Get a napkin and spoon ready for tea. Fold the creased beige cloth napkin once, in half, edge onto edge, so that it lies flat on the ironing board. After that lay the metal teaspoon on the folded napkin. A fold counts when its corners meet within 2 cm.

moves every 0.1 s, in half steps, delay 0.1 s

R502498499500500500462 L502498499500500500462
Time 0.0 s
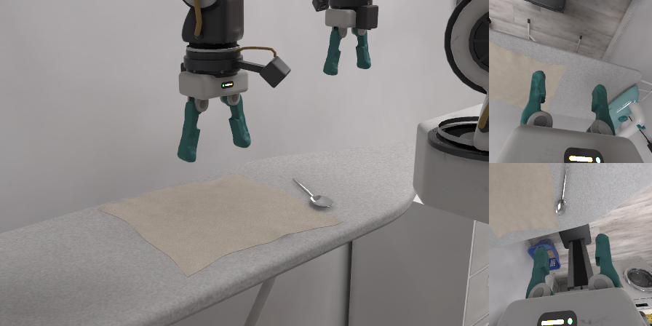C518 R544550517500600500574500568072e605461483 L492562440500600500426500432072e545457415

R500500500500494500500 L501500502500508500500
R498504501500482500500 L498502508500522500500
R496508501500474500500 L493504515500530500500
R492510503500474500500 L489504520500532500500
R488512504500472500500 L487506524500534500500
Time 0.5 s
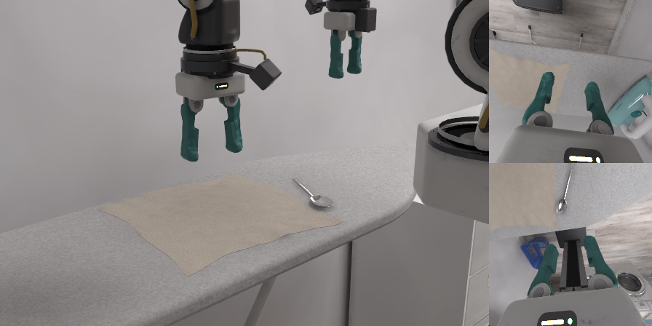C518 R543551517500600500564500577035e604461484 L490563442500600500416500445037e543458416

R485516503500472500500 L485508527501534502500
R485520503501472502500 L484510533501534502500
R483520504501470502500 L482510534500536500500
R482520503500470500500 L480512538500536500500
R481522504500470500500 L479512539501536502500
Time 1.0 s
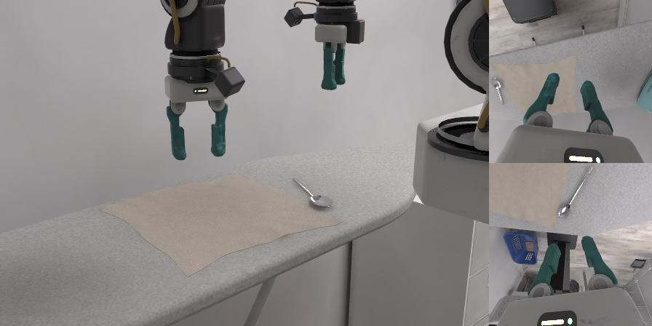C518 R538557518500600500540500591034e599465487 L485566451501600499403500476034e536461419

R479526505500470500500 L478512542501536502500
R477526506499470503500 L476514543501536502500
R477524506499470503500 L475514544501536502500
R477526506500470500500 L474514547500538500500
R477526506500470500500 L476514546500538500500
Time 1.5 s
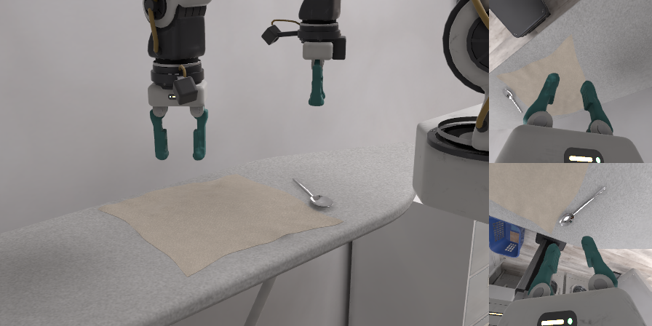C518 R531564520500600500513500599034e594470492 L478570463500600500400500510034e528467424

R477526506501470502500 L475514544501536502500
R479524505501470502500 L476514543501536502500
R479522505501470502500 L478512542501536502500
R481522504501470502500 L479512539501536502500
R481522504500470500500 L480512538501536502500
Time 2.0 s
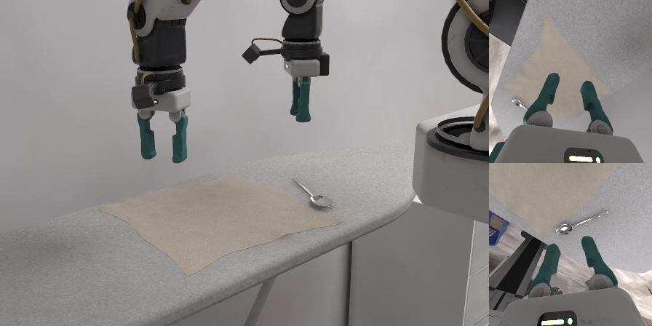C518 R525571522500600500485500599034e588477496 L471574475500600500410500543034e519476430

R483522504500470500500 L480510538501536502500
R485518503500472500500 L482508534501534502500
R488516504501472502500 L485508527500534500500
R490512502499474503500 L489508522500534500500
R492510503501474502500 L491506518501532502500
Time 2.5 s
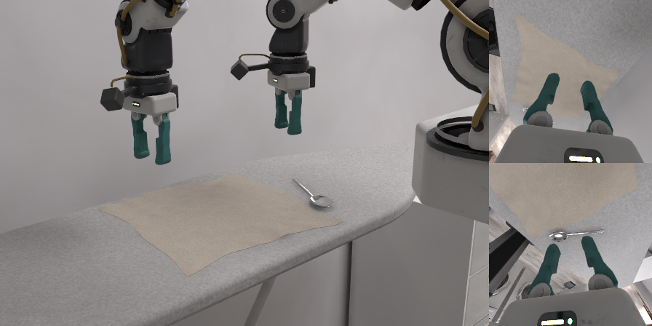C518 R520577523500600500458500591034e584484500 L466577484501600499429501570034e514485434

R494508502500474500500 L493502515503530501500e504514524
R497504499500480500500 L497500509501522502500e512508528
L502498506501512502500e507504517
hold
hold
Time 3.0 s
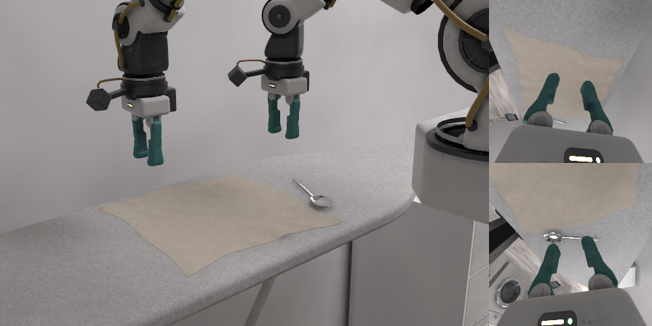C518 R518578523500600500444500583034e583487501 L464578487500600500444500583034e514488439

hold
hold
hold
R504498499 L506496498
R504496499
hold
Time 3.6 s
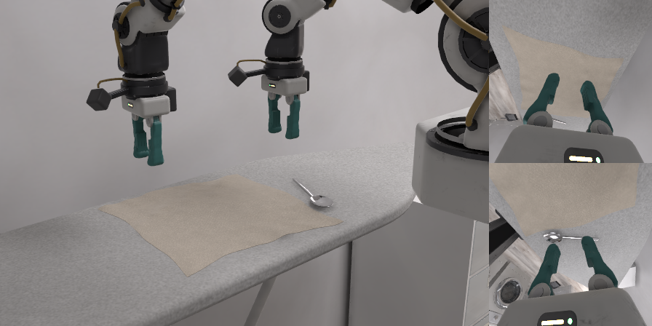C518 R518578523500600500444500583034e583486501 L464578487500600500444500583034e514488439

hold
R503506501 L502506499
R501544502 L503542498500498500500
R499584503500498500500 L505582497
R498604504498496501500 L503604498500498500500
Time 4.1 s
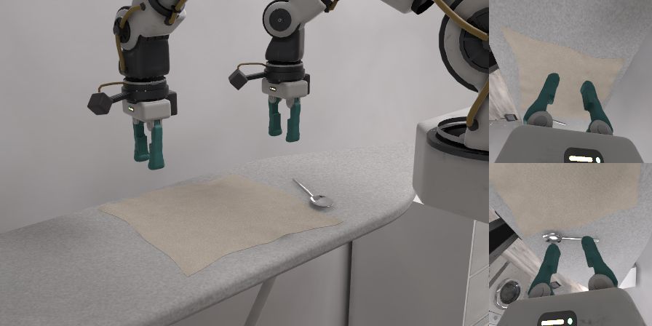C518 R518582524500600500444500583034e582489502 L464582486500600500444500583034e514490439

R499604503499496503500 L503602498500496500500
R503582501 L505582497
R503556498501498502500 L505556497499496503500
R503528498501498502500 L503526498
hold
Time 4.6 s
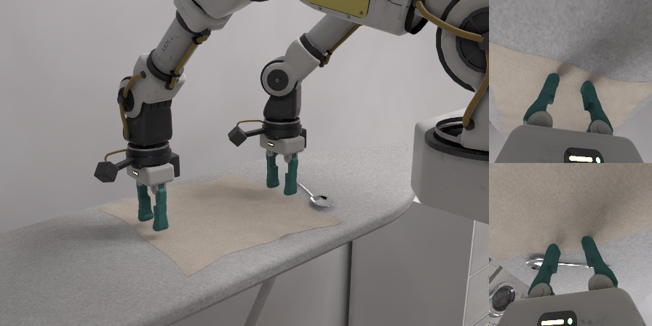C518 R518606524500600499442501581034e576504504 L465606486501600499441501581034e509504443

L503498501
hold
hold
R500502500 L503500501
R500506500 L504504499502502499500
R502506499 L504506499
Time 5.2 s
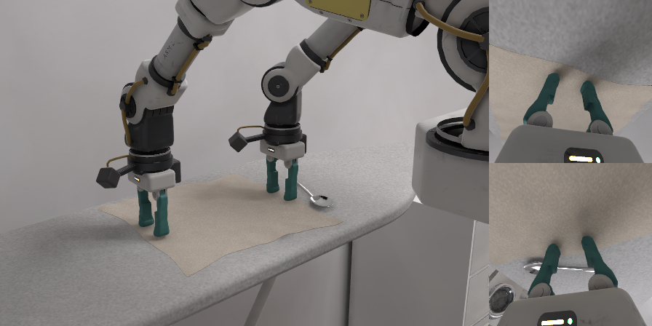C518 R517607524500600500442500581034e575505504 L465607486500600499441500581034e509505444

R502506499 L502506499
L502508499
hold
hold
R503506501500500500490 L502506499500500500490
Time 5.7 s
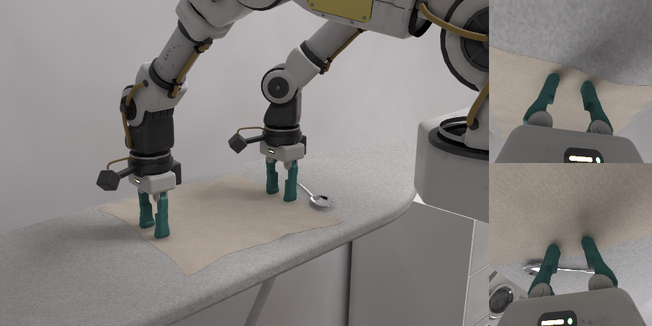C518 R517608524500600500441500581034e575506504 L465608486500600500442500581034e509506444

R503506501500500500490 L502506499500500500490
R502506499500500500490 L502506499500500500490
hold
R503506501500498500490 L502506499500500500490
R503504501500500500490 L503506498500500500490
R504504499500500500490 L503506498500500500490
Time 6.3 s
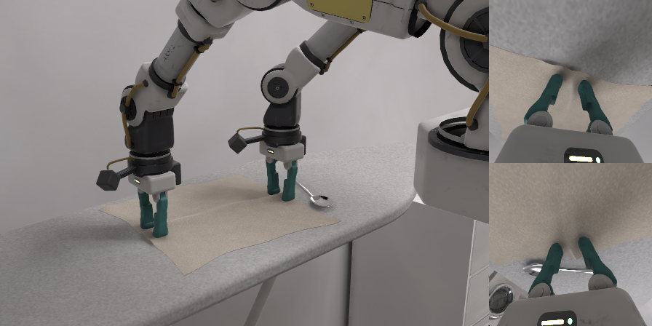C518 R517608524500600500441500581025e575506505 L465608486500600500441500581025e509506444

R504506499500500500490 L502504499500500500490
R502504499500500500492 L503504501500500500490
R502504499500500500493 L504504499500500500492
L503504498500500500494
R504504499500500500495 L503504498
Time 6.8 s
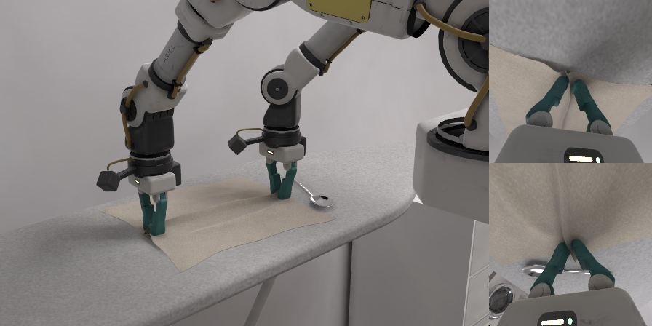C518 R517608524500600500441500581003e575506504 L465608486500600500441500581006e509506444

hold
L503504498
R504506499
L503506498
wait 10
R504504499
hold
R503506501
L503504498
hold
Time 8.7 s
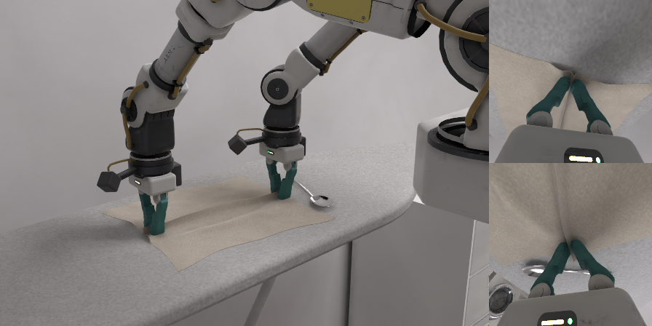C518 R517608524500600500441500581002e575506505 L465608486500600501441499581002e509506444

L502506499
hold
hold
hold
hold
hold
hold
R504504499
hold
R503506501
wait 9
L503504498
hold
hold
R502490499504500502500 L502490499
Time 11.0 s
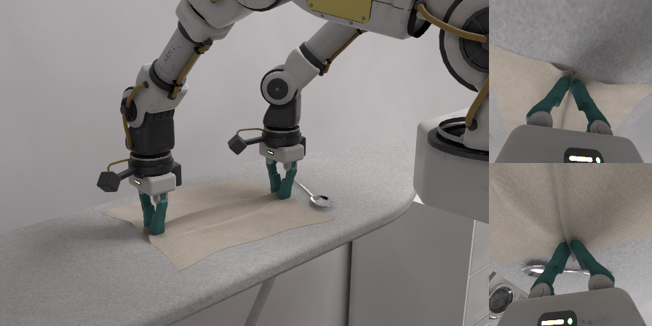C518 R517608524500600500441500581002e575506505 L465608486500600501441499581002e509507444

R498472501505500504500 L500472500504500502500
R491450501509500506500 L491448501509500506500
R484432501514500510500 L482430503514500510500
R475420505518500512500 L472420505516500513500
R464416511519500514500 L462416509519500514500
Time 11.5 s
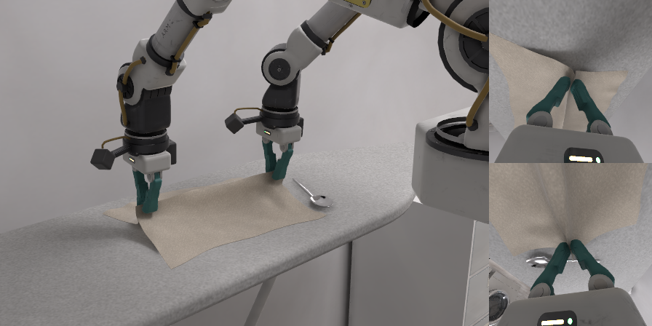C518 R514596525494599509442489580002e576498502 L462597487494600508442490581002e510498440

R455420516519500514500 L455418516519500514500
R450422523520500515500 L452420521519500514500
R456432524519500514500 L454430525519500514500
R458438527519500514500 L458440524519500514500
R469454522516500513500 L469454522516500513500
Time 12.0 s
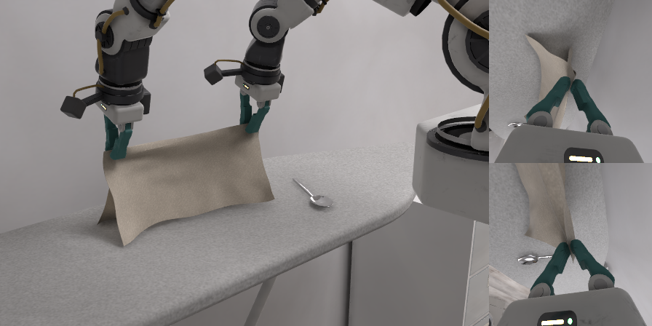C518 R502576530481595526444468577002e577489495 L449576492482595525444469577002e511489434

R479470519514500510500 L479468519512500511500
R491486511 L491484511506500505500
hold
R503500501
R503498501501500502500
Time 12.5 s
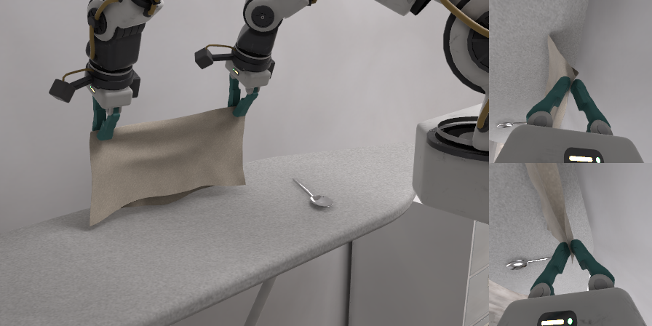C518 R497571533476591533446460574002e576488492 L445571495477592532446460574002e511488432

hold
hold
hold
hold
hold
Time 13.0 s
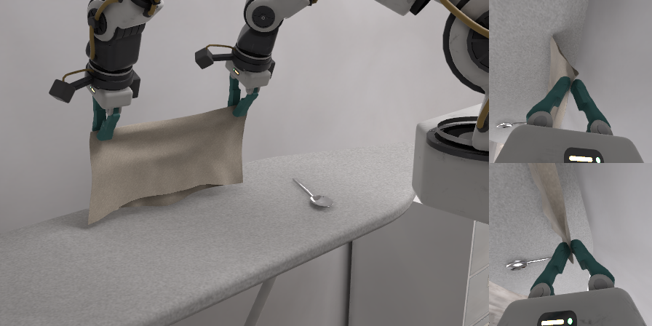C518 R497571533476591533446459574002e576488492 L445571495477592532446460574002e511488432

hold
hold
Re503506515
Re507508524
Re509508528
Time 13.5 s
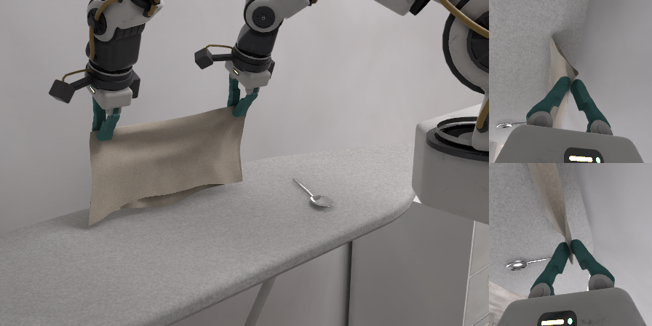C518 R497571533476591533446459574002e577488493 L445571495477592532446460574002e511488432

R508500497e508504521 L507498495504500502500
R514502488505500504500e508490502 L513500486506500505500
R521506474509500506500 L523508474510500508500
R532522456509500506500 L535522459510500508500
R540538445509500506500 L541538447510500508500
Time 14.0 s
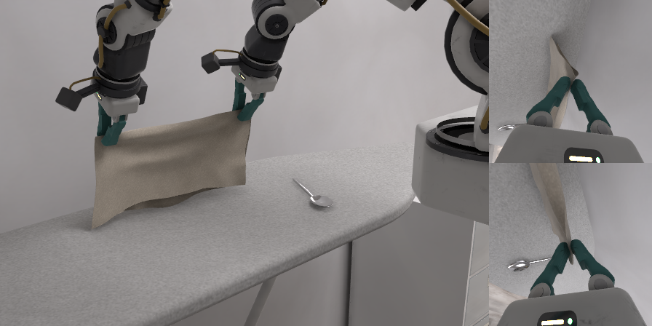C518 R500572529473589537448455572002e579486495 L448573491473589537448454572002e512485428

R548554440512500506500 L547554441509500506500
R548562440512500506500 L547562438509500506500
R547566438509500506500 L547566438510500508500
R545568439509502506500 L544566440510500508500
R541562447510502508500e470542380 L541562447509500506500
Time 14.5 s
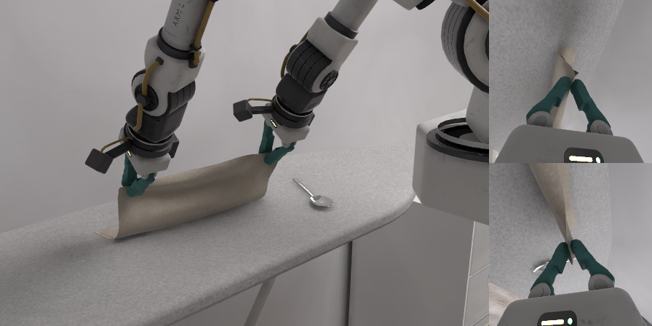C518 R512588513468584544450445567002e575483476 L460588475467583545451444567002e510483417

R539556454510500508500e480550390 L537558452508502504500
R538554457509502506500e487542429 L535554456508502504500
R533548460506502505500e489530471 L533548460506500505500
R528536466505500507500e493518493 L525532473505500504500
R522524475503500505500e497514495 L514514485
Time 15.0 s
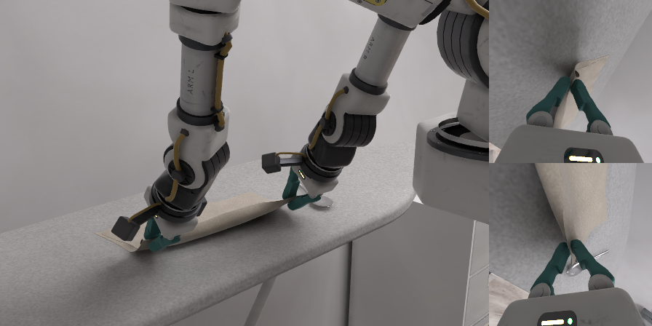C518 R521603501464578551454437563002e570493453 L469603463464578551454437563002e503492406

R513512486 L505502497501500502500
hold
hold
hold
hold
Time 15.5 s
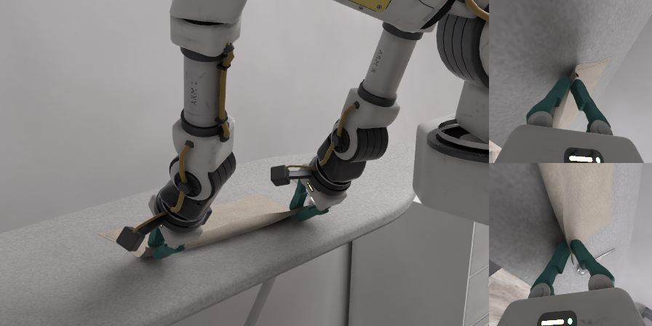C518 R523606498463577552455436562002e569495453 L469604462463577552455436563002e502494404

hold
hold
R503498501
hold
hold
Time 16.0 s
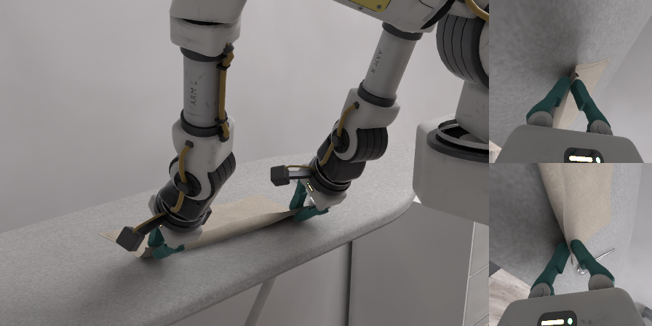C518 R523606498463577552455436562002e569495453 L469604462463577552455436563002e502494404

hold
hold
hold
hold
hold
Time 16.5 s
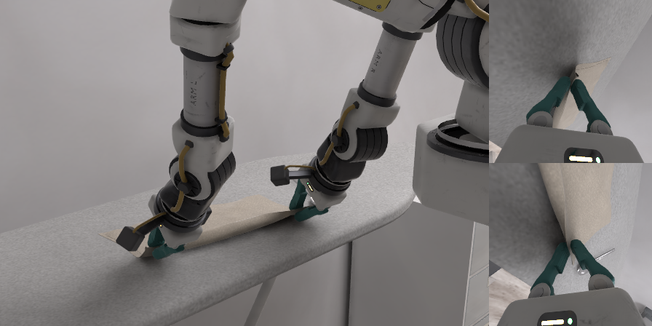C518 R523606498463577552455436562002e569495452 L469604462463577552455436563002e502494404

hold
hold
hold
hold
hold
hold
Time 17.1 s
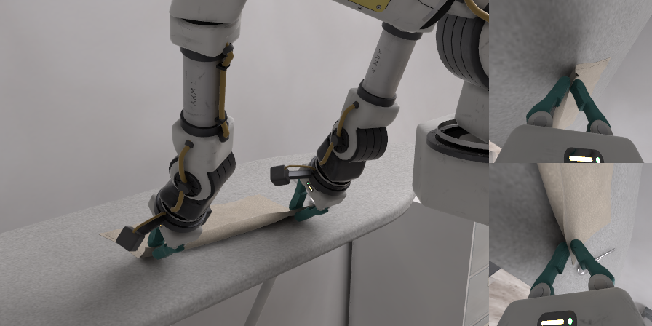C518 R522606498463577552455436562002e569495453 L469604462463577552455436563002e502494404

hold
hold
hold
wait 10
R504500499501500502512 L503504498501498502512
R503500498 L504508495
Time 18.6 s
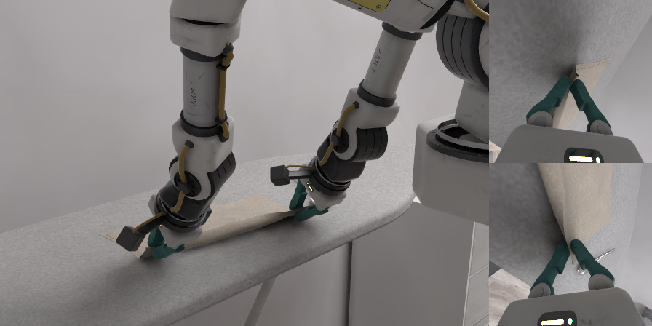C518 R522606498463577552455436562002e569495453 L469605462463577552455436563002e502494404

R503500498 L503506498
R503498498500500500514 L503498498500500500514
R509488492 L509486492
R514474485499500498512 L516476484497500499509
R516460481491500494500 L515460483492500496500
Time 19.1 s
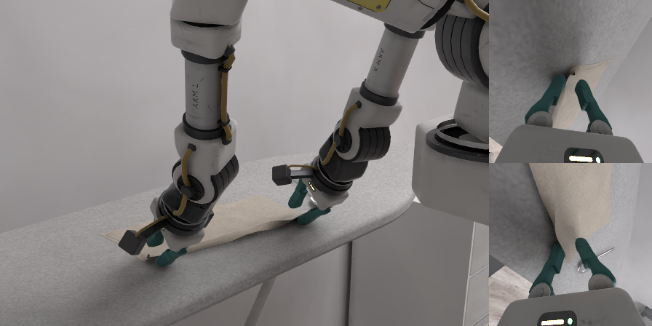C518 R523604497463577552455436562020e570494452 L470604461462577552455436562021e502494403

R514450485486502490532 L513450486486500490526
R511458495486512497500 L503458493485500489500
R508474504487522506500 L491470501485500489500
R506480508490530510500 L479470505486500490500
R505482511491532511500 L473462507486500490500
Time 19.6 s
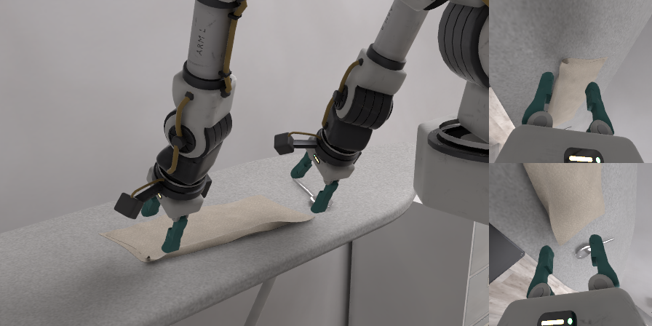C518 R526595495468582547462443573056e576484451 L470594458469585542450448569050e509482406

R508482512491532511500 L470454506488500489500
R509482513490532510500 L467450506489500491500
R510484515490532510500 L467452506487500492500
R510486518491532511500 L473460507486500490500e509490523
R508488519489534512500 L477466506486500490500e505494525
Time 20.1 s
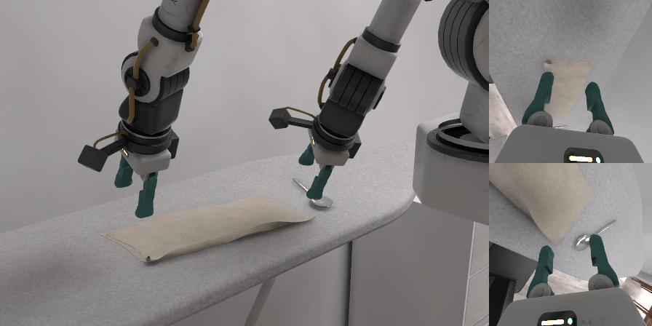C518 R527590499475584548492448585056e578480458 L461583460477592531446461574050e514477410

R509490520489534512500 L485474503489500491500e502498520
R511492519491534511500 L493486500492500496500e500502510
R511494519491534511500 L500494500e499502503
R511496519489534512500 Le498502501
R512498521489534512500
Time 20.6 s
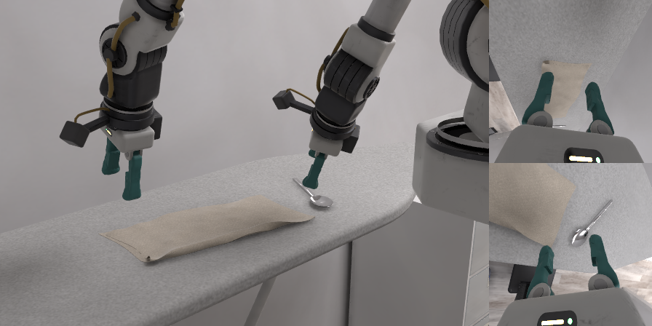C518 R529588504481586547525458587056e578478463 L458579460482595524444470577050e514476414

R510500522489534512500
R509502520489534512500
R509506520490532510500
R511508519490532510500
R511510519489534512500
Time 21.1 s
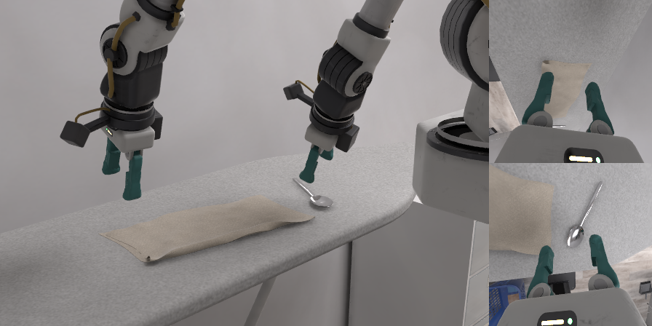C518 R531590510486589544556470578056e578478468 L458579461482595524444469577050e514476414

R511510519489534512500
R510512518491532511500
R509514516491532511500
R509516516489532512500
R507518514489532512500
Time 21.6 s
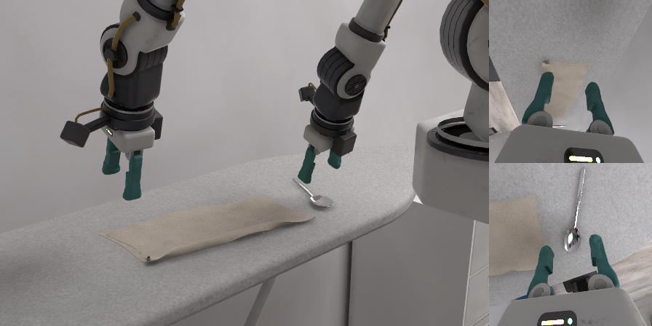C518 R533593514489591539580484558056e577480472 L458579460482595524444469577050e514476414

R507518510491532511500
R508518509491532511500
R505518507491530511500
R503518505491526508500
R505512504495516506500
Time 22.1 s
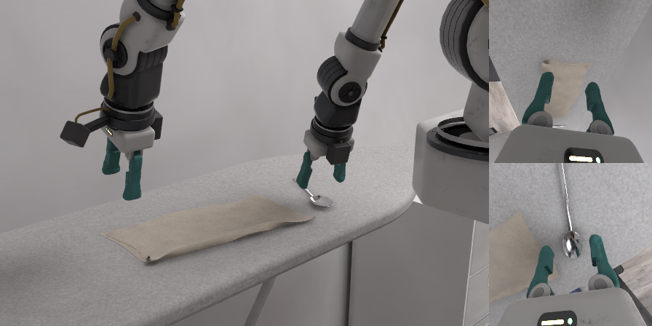C518 R534599517491594534594497533056e575483477 L458579460482595524444469577050e514476414

hold
hold
R503498498500500500500
R502500499
R504516499
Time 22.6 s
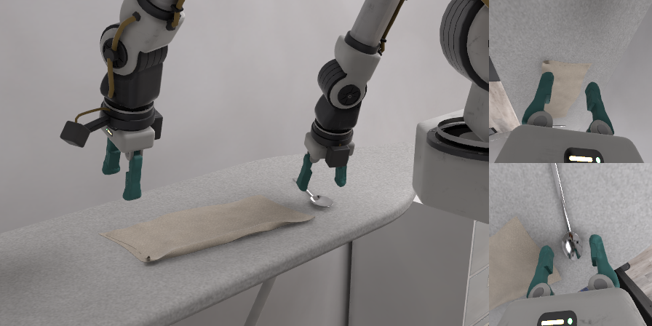C518 R534600517490594533596500529056e574484478 L458579460482595524444469577050e514476414

R507534500
R506532501
R503522501
hold
hold
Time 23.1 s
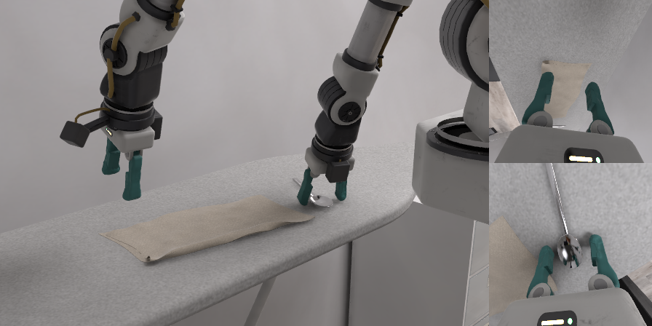C518 R535607517491594533596499529056e571489477 L458579461482595524444469577050e514476414

hold
hold
R503500501
R503502501
R503502501
R503502501
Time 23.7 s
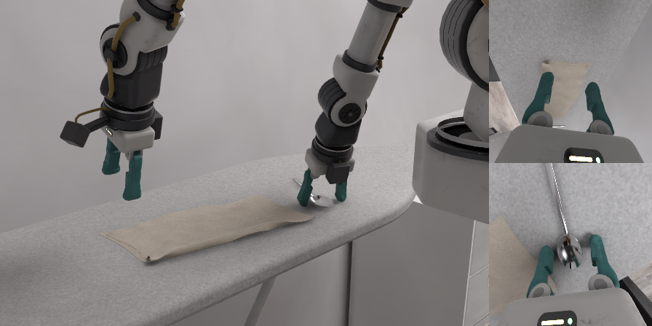C518 R535607517491594533596500529056e571490477 L458579461482595524444469577050e514476414

R503502501
R503502501
R503502501500500500475
hold
hold
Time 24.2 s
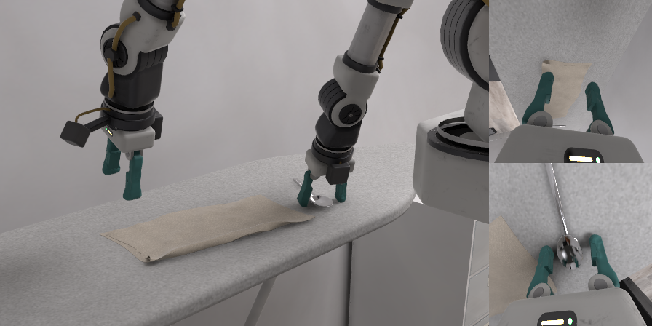C518 R535608518490594533596500529056e570490477 L458579460482595525444469577050e514476414

hold
hold
hold
R503502501
R503502501500500500490
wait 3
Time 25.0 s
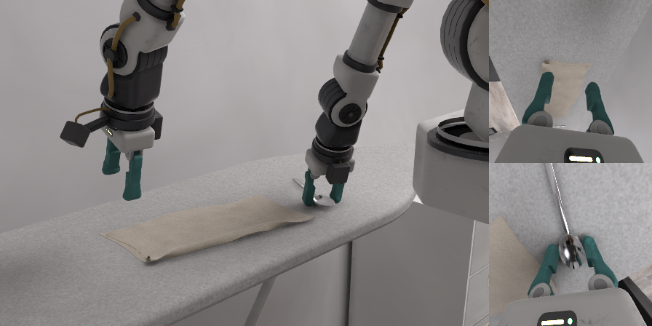C518 R535607518490594533596500529036e570490477 L458579460482595524444469577050e514476414

R503500501
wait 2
R503488501
R502478499500498500500
R498474497500486500500
R495476496500474500500
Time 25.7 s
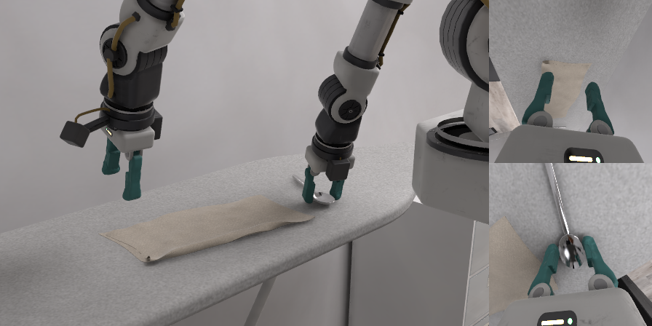C518 R535605518490594533596500529036e572488477 L458579461482595524444469577050e514476414

R489476495500468500500
R485478493500466500500
R482478491500466500500
R480480489500464500500
R476480487498464501500
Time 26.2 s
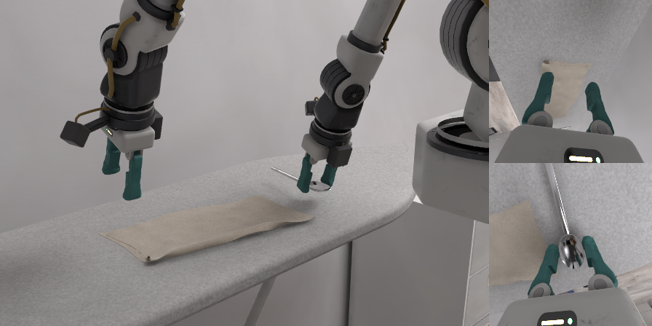C518 R531599516482594529583499555036e575483481 L458579461482595524444469577050e514476414

R474482487498464501500
R473484485498464501500
R471488483500462500500
R470490484500464500500
R469490483498462501500
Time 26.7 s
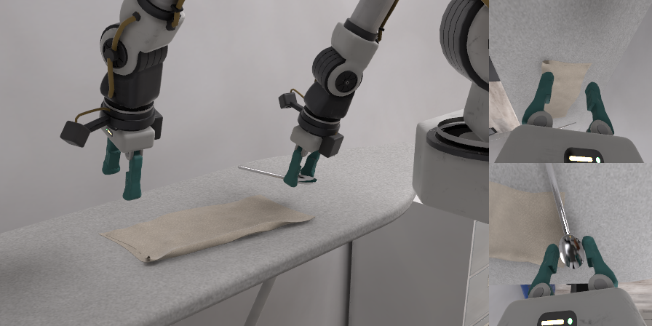C518 R523595512473594521560499580036e579481488 L458579461482595524444469577050e514476414

R467492484498462501500
R467496484499462503500
R469498483500462500500
R467498481500462500500
R469502483498462501500
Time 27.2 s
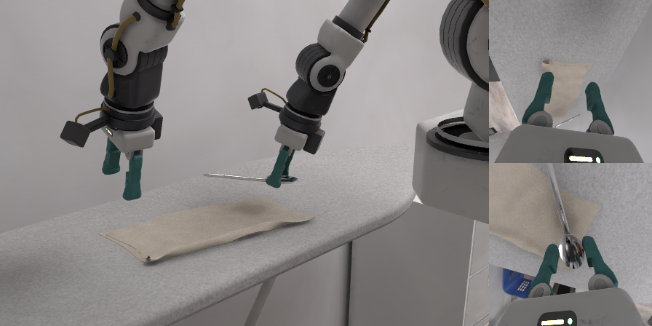C518 R513594508468594510528500596036e581486498 L458579461482595524444469577050e514476414

R469506483499462503500
R471508483499462503500
R473508482500462500500
R474510484500464500500
R475512485498464501500
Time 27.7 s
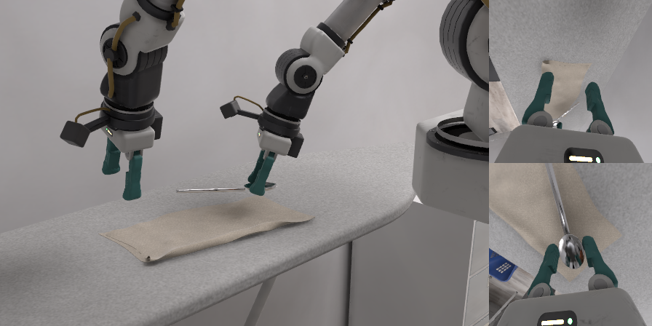C518 R505596503467594498492500600036e581495507 L458579461482595524444469577050e514476414

R478514486499464503500
R480516489499464503500
R483518490500466500500
R486518490500466500500
R492518491501466502500
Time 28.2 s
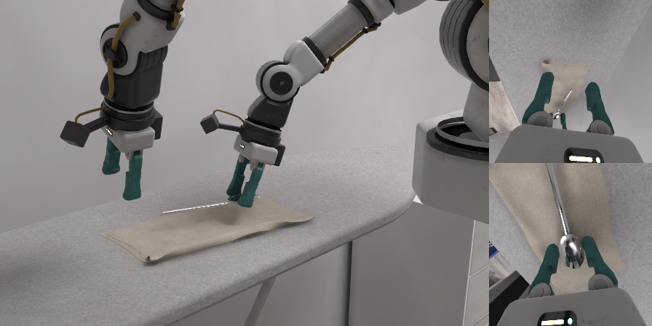C518 R498601500469594486460500592036e580509511 L458579461482595524444469577050e515476414

R495518493499470503500
R499518496498482501500
R502514499500494500500
R503510501
R503504501
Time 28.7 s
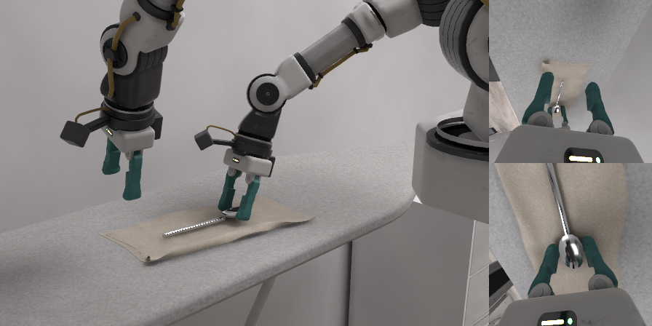C518 R496606498473594480442500581036e578517512 L458579461482595524444469577050e515476414

hold
hold
hold
R502498499500500500510
hold
hold
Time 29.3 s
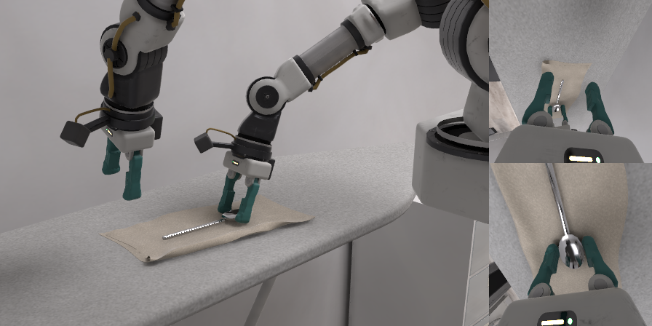C518 R496607498473594480442500581036e578518511 L458579461482595524444469577050e515476414

R504498499
hold
hold
R503492501e502504503
R503480501e503496505
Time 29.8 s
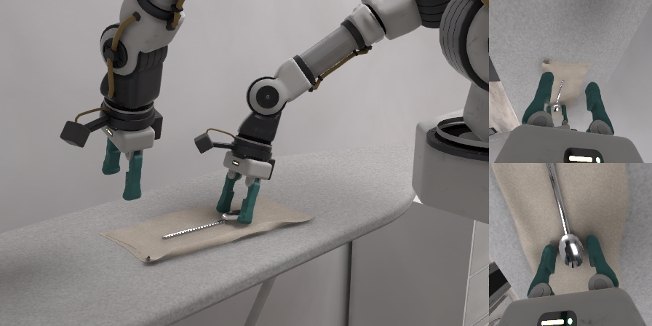C518 R496607498473594480442500581046e578518511 L458579461482595524444469577050e515476414

R507460500500500500514e510476508
R512434499e518458512
R520418498500500500526e526442513
R532412497
R539420497
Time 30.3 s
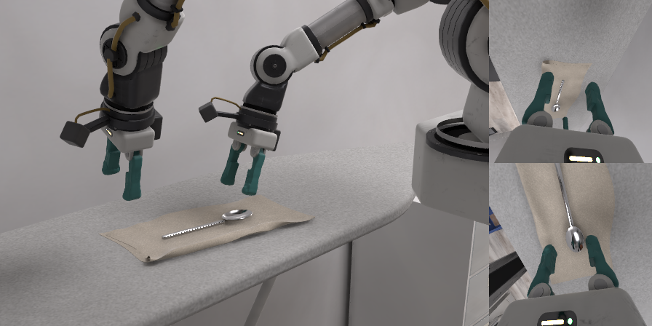C518 R499592498472594481442500581050e582509514 L458579461482595524444469577050e515476414

R542436498
R530460498
R516482499
hold
hold
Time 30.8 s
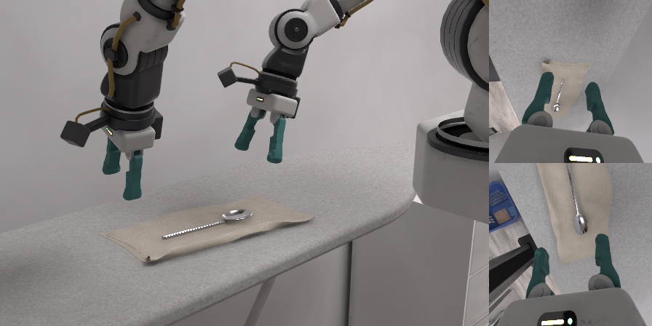C518 R506580498473594481442500581072e590496516 L458579461482595524444469577050e514476414

hold
hold
hold
hold
hold
